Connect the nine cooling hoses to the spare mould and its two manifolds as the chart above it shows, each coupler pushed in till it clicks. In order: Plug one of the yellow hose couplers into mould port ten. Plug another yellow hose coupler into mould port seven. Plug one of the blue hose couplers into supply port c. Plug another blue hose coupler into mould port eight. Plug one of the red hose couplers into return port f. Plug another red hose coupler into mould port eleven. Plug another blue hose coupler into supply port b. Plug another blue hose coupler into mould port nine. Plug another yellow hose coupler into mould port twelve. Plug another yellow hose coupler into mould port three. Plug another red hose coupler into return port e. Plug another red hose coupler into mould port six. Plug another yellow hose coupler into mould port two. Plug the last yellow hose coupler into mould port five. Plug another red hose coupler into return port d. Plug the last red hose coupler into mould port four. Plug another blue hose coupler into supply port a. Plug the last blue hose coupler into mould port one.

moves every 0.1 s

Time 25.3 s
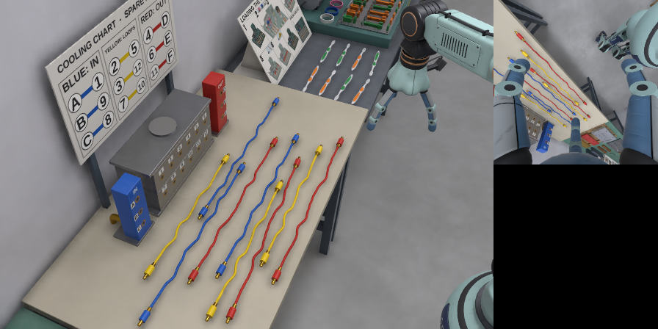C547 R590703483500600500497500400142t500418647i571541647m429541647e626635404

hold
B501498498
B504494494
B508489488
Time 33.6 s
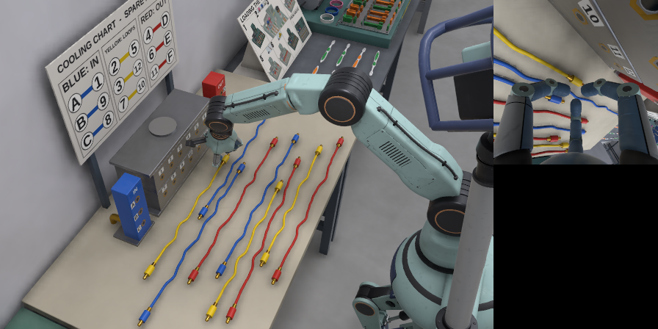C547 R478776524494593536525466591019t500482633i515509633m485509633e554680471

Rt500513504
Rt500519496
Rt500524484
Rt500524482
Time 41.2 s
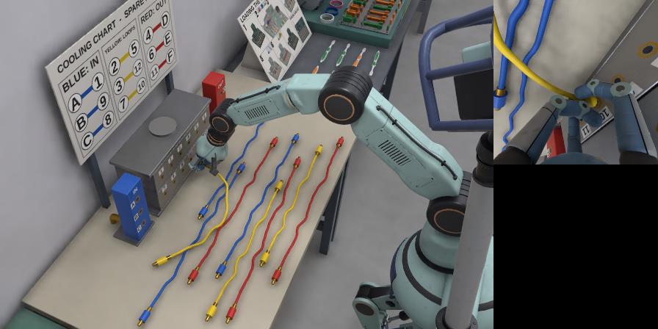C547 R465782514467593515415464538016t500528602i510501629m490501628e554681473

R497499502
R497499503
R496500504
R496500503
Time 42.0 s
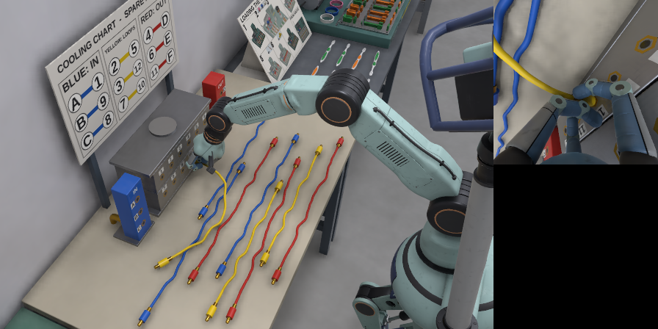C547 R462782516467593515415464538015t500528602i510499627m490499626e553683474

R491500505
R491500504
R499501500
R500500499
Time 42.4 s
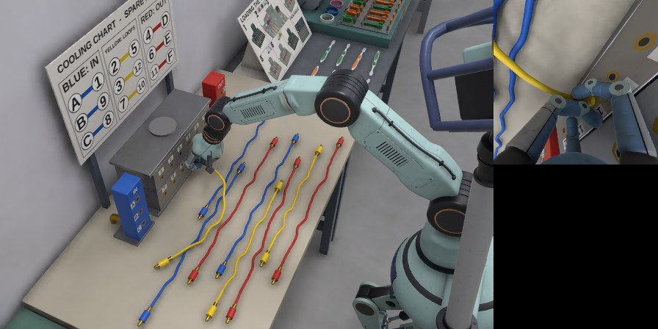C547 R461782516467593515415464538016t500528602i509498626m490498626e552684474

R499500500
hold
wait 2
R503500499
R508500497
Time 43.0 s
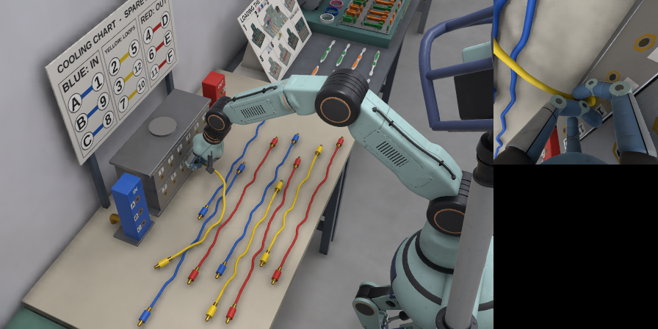C547 R462782516467593515415464538015t500528602i509500627m490500627e553683474

R507501497
hold
hold
hold
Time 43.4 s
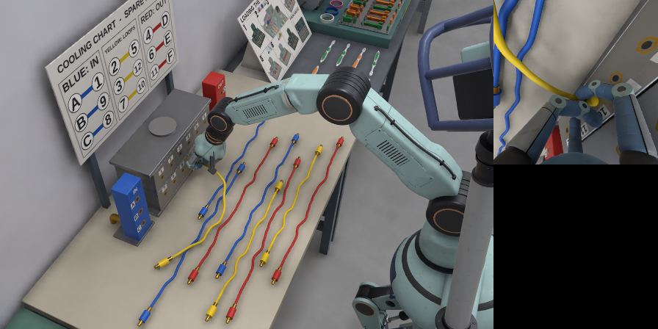C547 R463782516467593515415464538016t500528602i510504629m490504629e554682474

Ri511506502m489506502
Ri516510509m484510509
Ri516511509m484511509
Ri507505506m493505506
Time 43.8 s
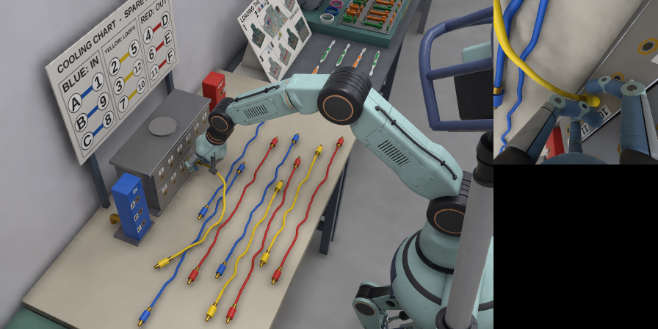C547 R464782515467593515415464538039t500528602i524513637m476513637e554681474

Ri496498504m504498504
Rt500500499i492495503m509495503
Ri492495503m509495503
Rt500500499i496498504m504498504
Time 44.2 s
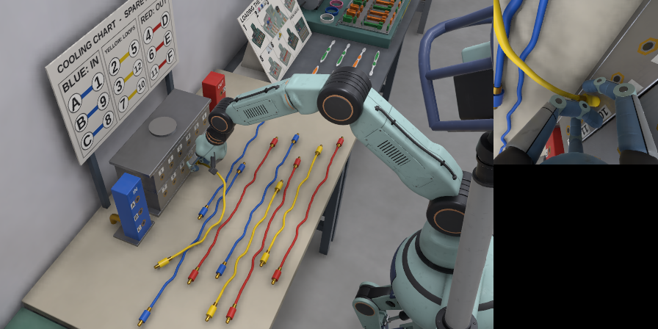C547 R464782515467593515415464538028t500528601i517509641m484509641e554681474

Ri500500504m500500504
Ri503502505m497502505
Rt500500501
Rm498501502
R500497498t500490512i511506497m489507497
R503485486499499500500t500463528i508505486m492505486
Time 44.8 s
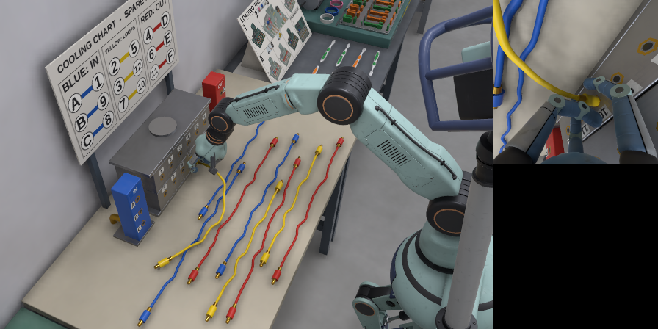C547 R464781515467593515415464538033t500527604i521512646m479512646e554681474

R505473471499496500500t500455528m493504487
R501474456500488500500i501501491m499500491
R495483446500480499500i494497497m506497497
R489491441500475499500t500493501i493496502m507496502
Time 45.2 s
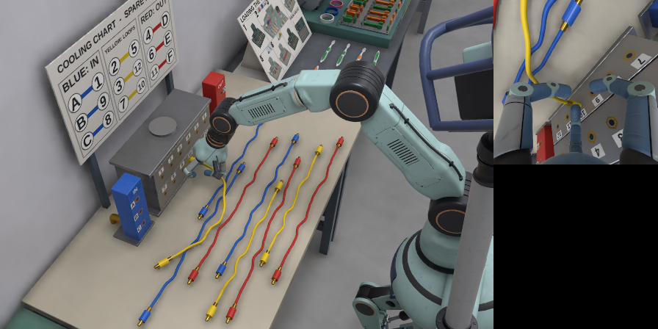C547 R464772497465593509409464523034t500483632i525515633m475514633e558672466

R486495438499472499500t500500497i501501508m498501508
R486498438499471499500t500501500i496498499m503498499
R485500439499471500500t500505499i492495494m508495494
R483503441499471500500t500510496i482489484m519489484
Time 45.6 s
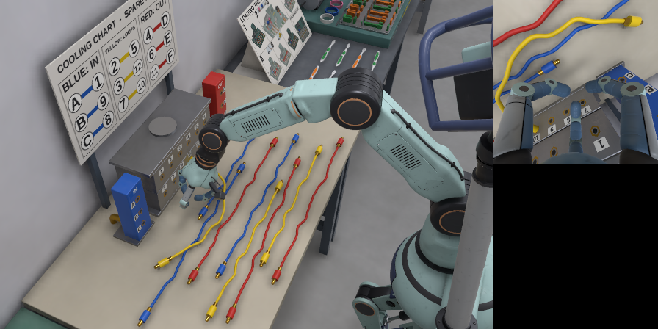C547 R459770470466594494408465483025t500483631i519511634m480511634e556672459

R482505442499472499500t500515490i478487481m522487481
R482506445500475499500t500513492i483490486m517490486
R483508451500479500500t500491505i508505508m492505508
R487511460499485500500t500490506
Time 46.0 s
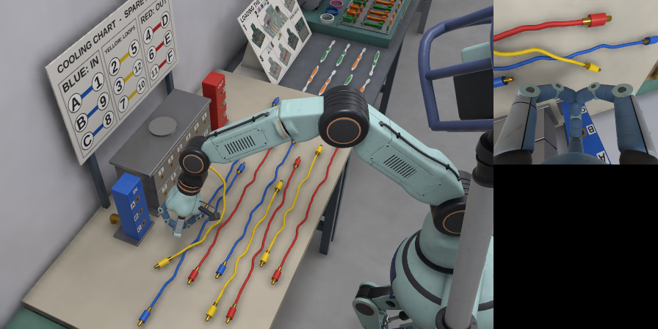C547 R451773445471594482420466450000t500492627i507504626m493504625e549679452

R492512470499491500500
R496508484499496501500
Rt500499501
hold
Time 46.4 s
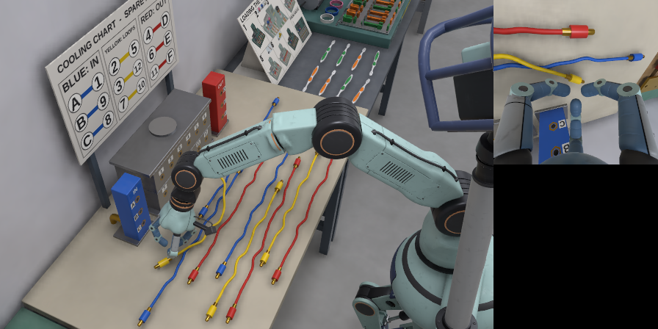C547 R449776437473594479425466443018t500482632i515509632m485509632e546683449

R500500501500500500500m499500501
Rt500504505
Rt500513504
Rt500519495
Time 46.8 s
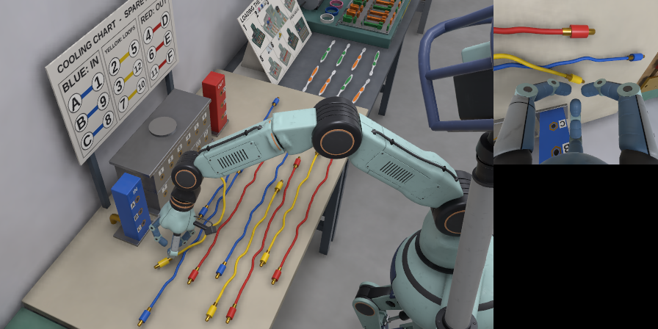C547 R449776437473594479425466443016t500486637i515509632m484509633e546683449

Rt500525484
Rt500524482
Rt500521480
Rt500518480
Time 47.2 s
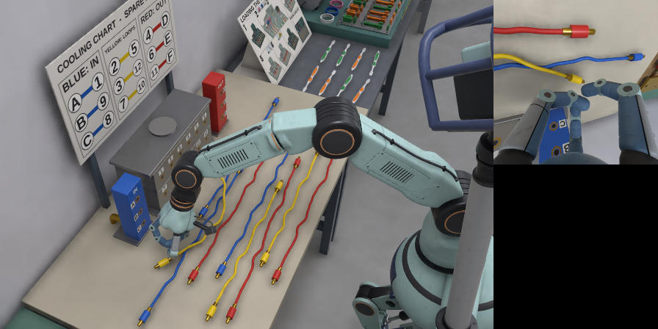C547 R449776437473594479425466443018t500516618i515509632m484509633e546683449

Rt500512485
hold
hold
R499510503501501499500
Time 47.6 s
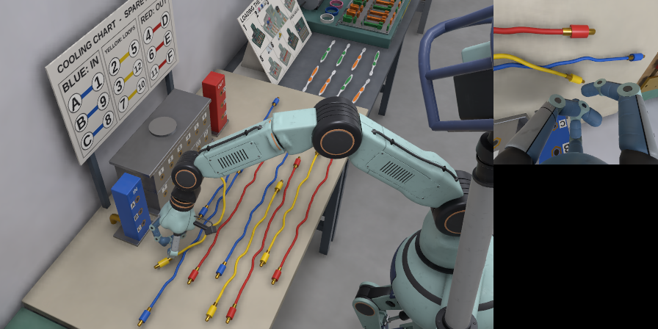C547 R449776437473594479425466443026t500528603i515509632m484509633e546683449

R498521505
R498526505
R499524503500501500500
R500521501
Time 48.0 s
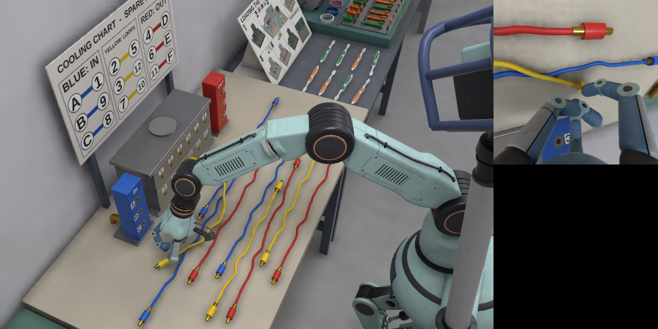C547 R449786439474594480424467444026t500528603i515509632m484509633e543688449

R501517500t500500499
R501512501t500500498
R500508501
hold
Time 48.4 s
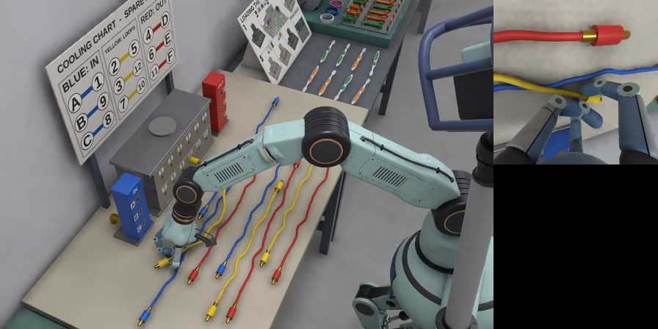C547 R449792439474594480424467444026t500528601i515509632m484509633e541690450

R500501500t500500501
hold
hold
Rt500500501i491495502m509495502
Ri490494499m511494499
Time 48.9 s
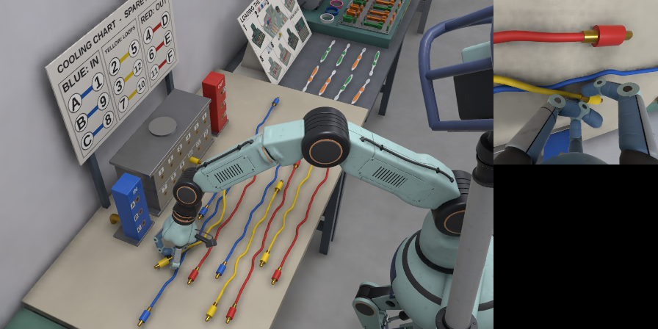C547 R449792439473594480424467444025t500528602i514508633m485508633e541690450

Ri486491488m515492488
Rt500500499i485492487m515492487
Rt500500498m515495489
Ri486498493m514499493
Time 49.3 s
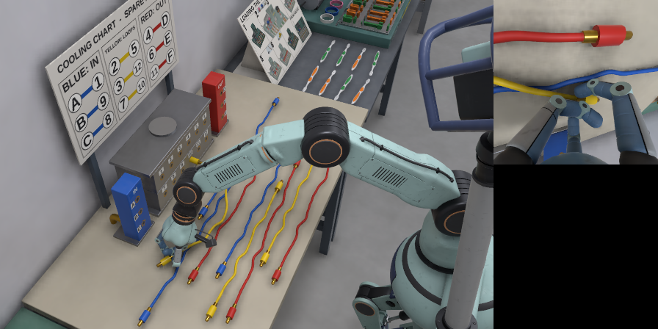C547 R449792439473594480424467444016t500528602i510501630m490501630e541690450

R500500500
Rt500500501
hold
hold
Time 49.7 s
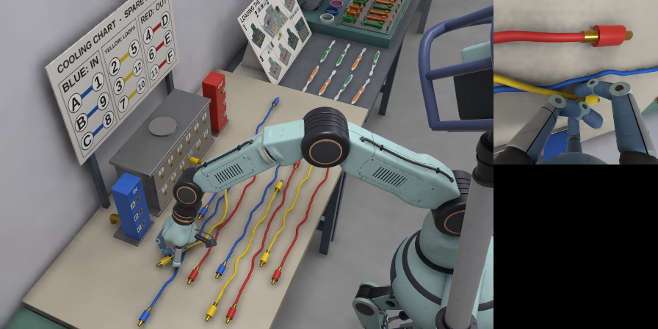C547 R449792439473594480424467444016t500528601i510501631m490501631e541690450

R503488502500501501500
R508475504499501502500
R513464506498502503500
R516458509497504504500
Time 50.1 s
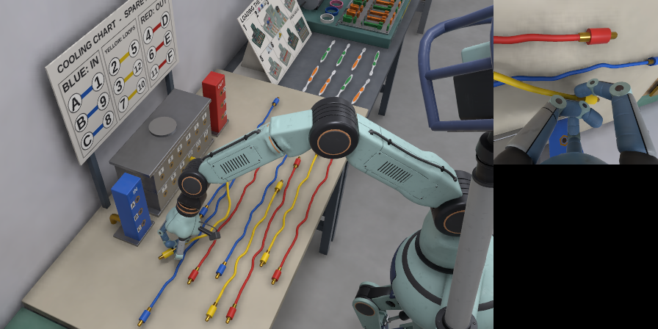C547 R451785440471593480424464446016t500528602i510501631m490501631e547682451

R520454510496507505500
R524453511496509506500
R526454512497511506500
R525456515497513506500
